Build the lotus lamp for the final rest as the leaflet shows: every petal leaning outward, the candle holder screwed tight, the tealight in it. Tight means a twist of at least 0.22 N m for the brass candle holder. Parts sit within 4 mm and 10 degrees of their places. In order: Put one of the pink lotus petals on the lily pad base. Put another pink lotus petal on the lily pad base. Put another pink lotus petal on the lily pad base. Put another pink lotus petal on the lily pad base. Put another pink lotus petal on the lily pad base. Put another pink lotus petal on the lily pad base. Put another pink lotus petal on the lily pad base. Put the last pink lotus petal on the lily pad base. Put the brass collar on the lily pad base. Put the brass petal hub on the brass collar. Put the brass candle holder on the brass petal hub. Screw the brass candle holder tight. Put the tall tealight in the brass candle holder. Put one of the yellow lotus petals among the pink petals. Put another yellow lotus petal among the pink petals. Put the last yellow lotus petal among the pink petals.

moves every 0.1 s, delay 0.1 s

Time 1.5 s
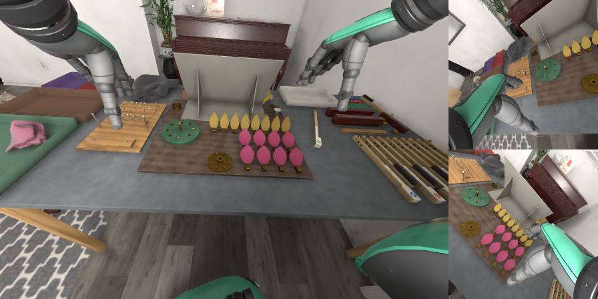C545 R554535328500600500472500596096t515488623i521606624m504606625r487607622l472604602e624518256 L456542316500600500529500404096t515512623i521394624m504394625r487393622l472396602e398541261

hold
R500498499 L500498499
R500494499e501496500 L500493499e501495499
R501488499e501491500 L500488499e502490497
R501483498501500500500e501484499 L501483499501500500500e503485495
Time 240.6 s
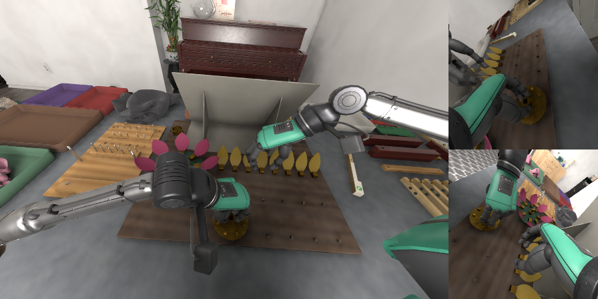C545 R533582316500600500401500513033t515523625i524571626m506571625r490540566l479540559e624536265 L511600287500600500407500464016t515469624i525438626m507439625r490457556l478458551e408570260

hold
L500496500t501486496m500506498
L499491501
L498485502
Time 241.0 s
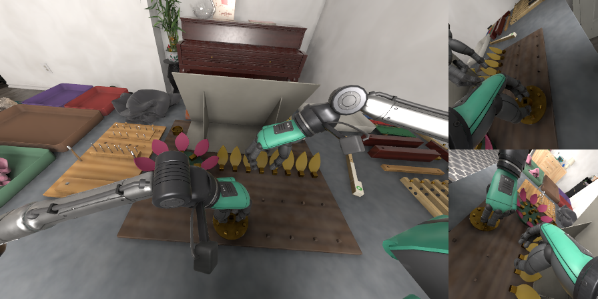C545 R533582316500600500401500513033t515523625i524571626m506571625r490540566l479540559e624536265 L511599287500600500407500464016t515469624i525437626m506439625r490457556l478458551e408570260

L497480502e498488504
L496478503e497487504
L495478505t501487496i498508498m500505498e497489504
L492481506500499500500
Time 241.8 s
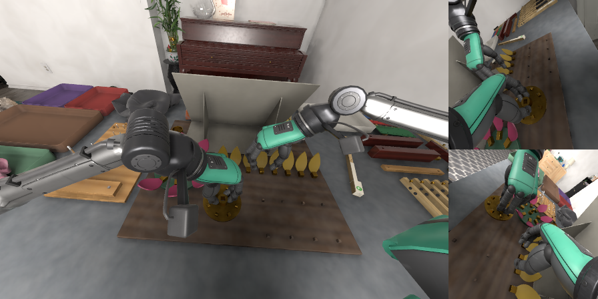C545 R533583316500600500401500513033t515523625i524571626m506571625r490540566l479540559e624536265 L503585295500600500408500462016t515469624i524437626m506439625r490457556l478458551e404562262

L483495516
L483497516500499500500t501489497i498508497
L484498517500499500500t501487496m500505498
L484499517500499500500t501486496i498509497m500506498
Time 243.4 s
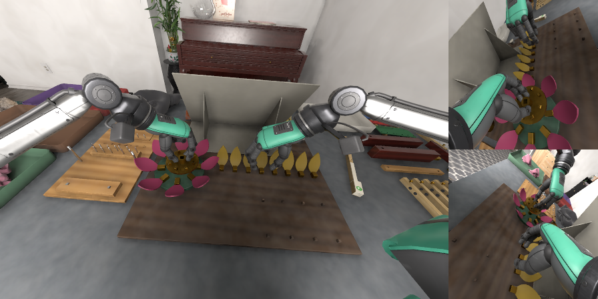C545 R533583316500600500401500513033t515523625i524571626m506571625r490540566l479540559e624536265 L475584324501600498411500455016t515469624i524437626m506439625r490457556l478458551e398559257

L488505513t501489497m500504498
L491507509t501489497i498507498
L495507504t501487496i498508498
L499505500t501486496m500505498
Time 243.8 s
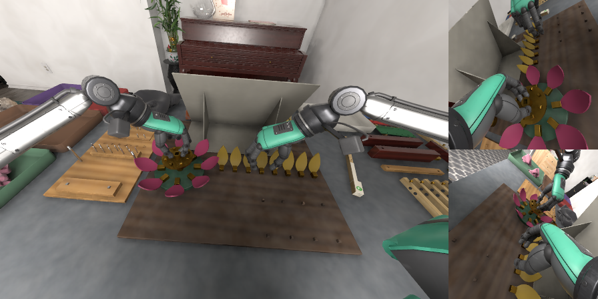C545 R533583316500600500401500513033t515523625i524571626m506571625r490540566l479540559e624536265 L471587328501600498411500455016t515469624i524437626m506439625r490457556l478458551e398560257

Li499509497
hold
hold
hold
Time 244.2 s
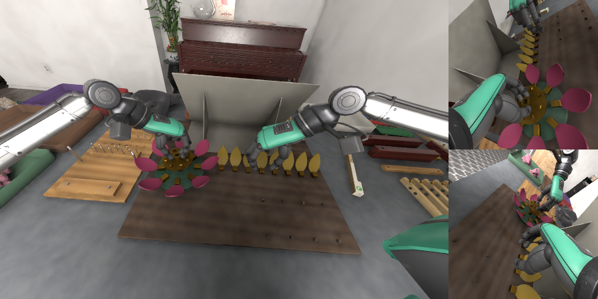C545 R533583316500600500401500513033t515523625i524571626m506571625r490540566l479540559e624536265 L471588328501600498411500455016t515469624i524437626m506439625r490457556l478458551e398561256

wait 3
L499500499
L499502500
L500503500500500499500
L501503500
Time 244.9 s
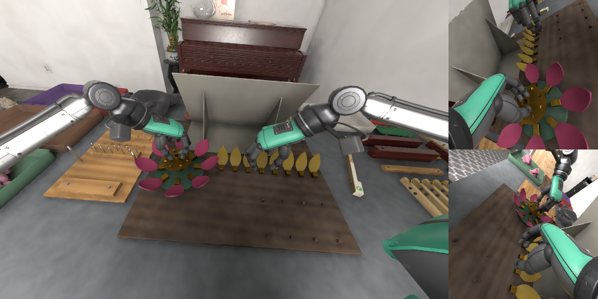C545 R533583316500600500401500513033t515523625i524571626m506571625r490540566l479540559e624536265 L471589328501600499411500455016t515469624i524437626m506439625r490457556l478458551e398561256

L500502500
L500502500
hold
hold
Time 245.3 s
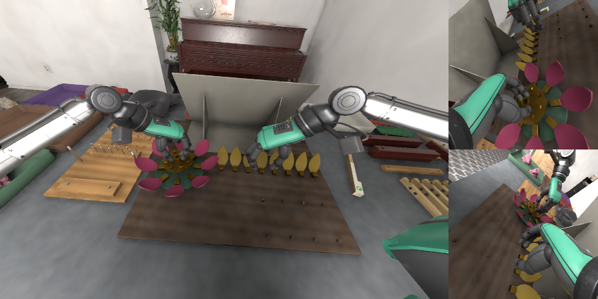C545 R533583316500600500401500513033t515523625i524571626m506571625r490540566l479540559e624536265 L471591328502600498411501455016t515469624i524437626m506439625r490457556l478458551e398562256

hold
L500499499
L500500499
L500501499
L501501500
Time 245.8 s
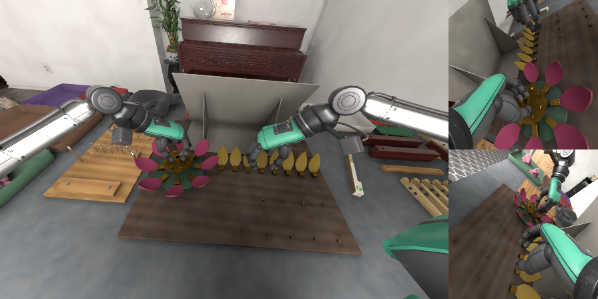C545 R533583316500600500401500513033t515523625i524571626m506571625r490540566l479540559e624536265 L471591328502600498411501455016t515469624i524437626m506439625r490457556l478458551e398562256

L501500500
L501500500
L500500500
L500501500
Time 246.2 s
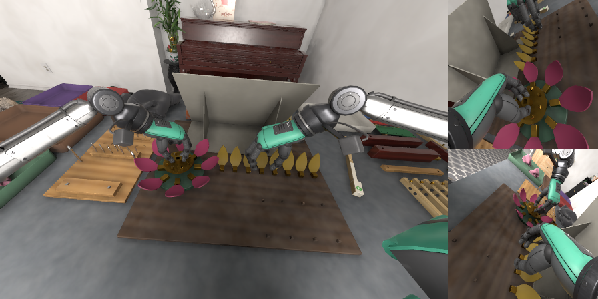C545 R533583316500600500401500513033t515523625i524571626m506571625r490540566l479540559e624536265 L471592328502600498411501455016t515469624i524438626m506439625r490457556l478458551e398562256

hold
hold
hold
L500500499
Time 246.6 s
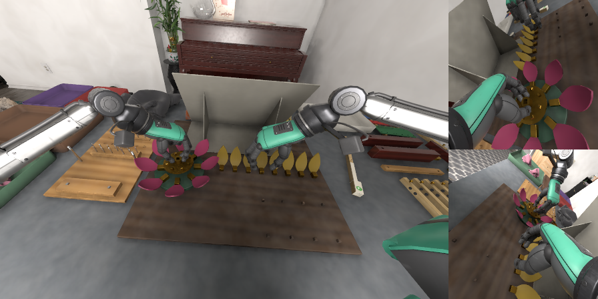C545 R533583316500600500401500513033t515523625i524571626m506571625r490540566l479540559e624536265 L471592328502600498411501455016t515469624i524438626m506439625r490457556l478458551e398563256

L499501499
L499503500
L500503500
L500504500
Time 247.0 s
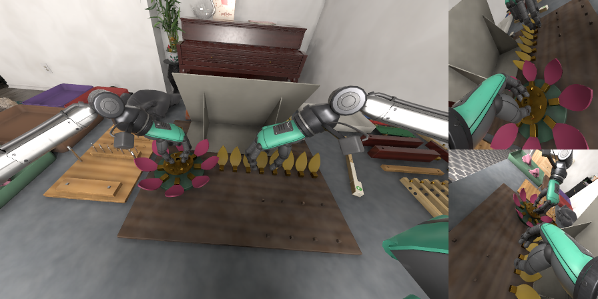C545 R533583316500600500401500513033t515523625i524571626m506571625r490540566l479540559e624536265 L471594328502600498411501455016t515469624i524438626m506439625r490457556l478458551e398563255

L500504500
L500504500
L500502501
L500501500
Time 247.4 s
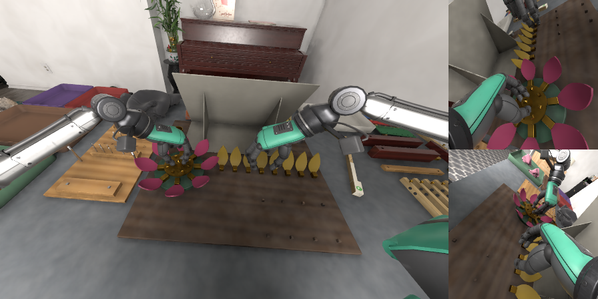C545 R533583316500600500401500513033t515523625i524571626m506571625r490540566l479540559e624536265 L471596328502600498411501455016t515469624i524438626m506439625r490457556l478458551e398564255

L500502500t502486495m500504498
hold
L500501500500500500500
L500501500t502481494i497511497m500506498
Lt503479493i497512496m500507498
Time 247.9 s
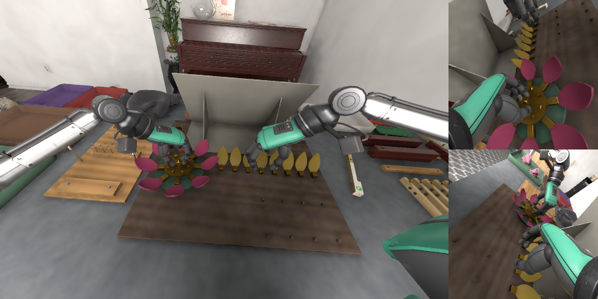C545 R533583316500600500401500513033t515523625i524571626m506571625r490540566l479540559e624536265 L471596328502600499411501455016t515469624i524438625m506439625r490457556l478458551e398564255

L500502500t502484495i498509497m500505498
Lt501495499i500503499m500502499
L499501500t500501500i501500500m500499500
Lt500501500i500499500m500498500
Lt500502500i500498500m500498500
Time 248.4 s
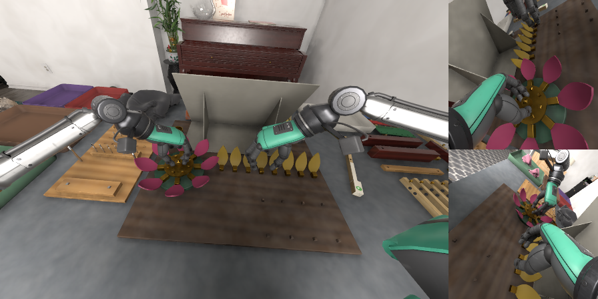C545 R533583316500600500401500513033t515523625i524571626m506571625r490540566l479540559e624536265 L471596328502600499411501455018t515471624i525437626m506438625r490457556l478458551e398564255

Lt500502500i500498500m500497500
L500500500t500504500i500496500m500496500
Lt500504500i500496500
Lt500504500i500496500
Lt500503500
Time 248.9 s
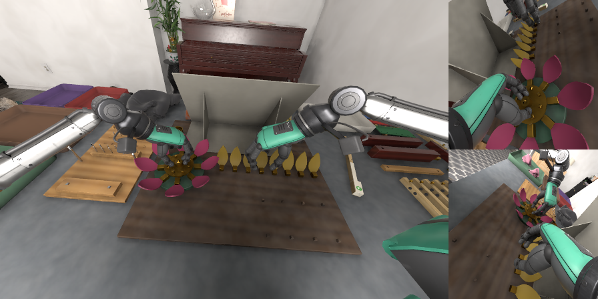C545 R533583316500600500401500513033t515523625i524571626m506571625r490540566l479540559e624536265 L471596328502600499411501455025t515474624i524433626m506434625r490457556l478458551e398564255

L500501500
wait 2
L500493500
L500486500t500501500
L500481500t500499500m500499500r500501502l500501501
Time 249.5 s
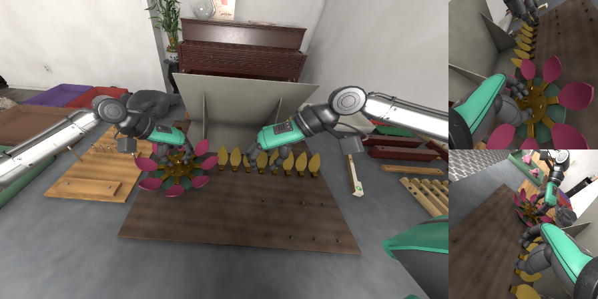C545 R533583316500600500401500513033t515523625i524571626m506571625r490540566l479540559e624536265 L471595328502600499411501455029t515476624i525431626m506434625r490457556l478458551e398564255

L500482500i499500500m500498500r500502504l500502504
L500489500r500503505l501503504
L500496500t500499501r500501506l501501505
hold
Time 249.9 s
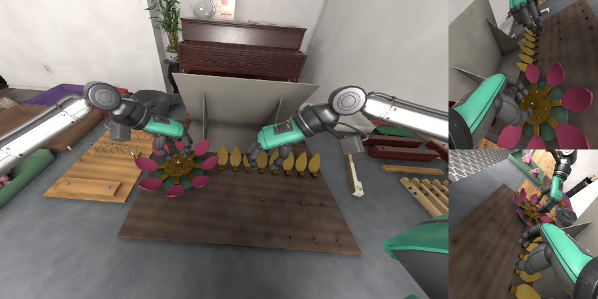C545 R533583316500600500401500513033t515523625i524571626m506571625r490540566l479540559e624536265 L471589329502600499411501455029t515475624i524431626m506432625r490459560l478460554e398562256

Lr500500504l500500503
L500499500t500503500i500497500m500496501
L499493501t500509500i500492500m500491501l500500502
L496488503500499500500t500514500i500487500m500486500r500500501
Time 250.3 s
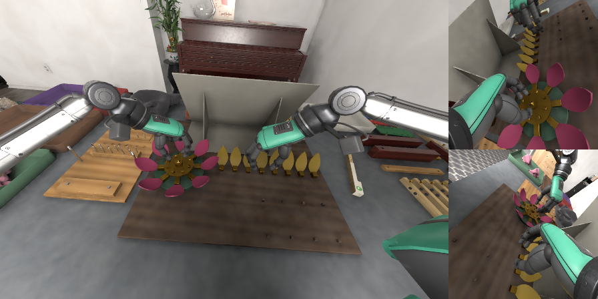C545 R533583316500600500401500513033t515523625i524571626m506571625r490540566l479540559e624536265 L471588329502600499411501455032t515477625i524429626m506429625r490460565l479461558e399561256

L491487507500493500500t500513500i500487500m500487500e495491500
L485490512500486500500t500509500i500492500e493490497
L481493515501484501500
L480495517501484501500
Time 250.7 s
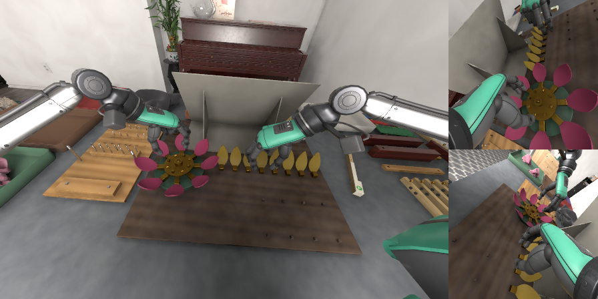C545 R533582316500600500401500513033t515523625i524571626m506571625r490540566l479540559e624536265 L467584332502600499416501446060t515490625i524415626m506415626r490460566l479461559e397558256

L481497517500483500500
L482497517500483500500
L483498520501484501500
L485500525501484501500
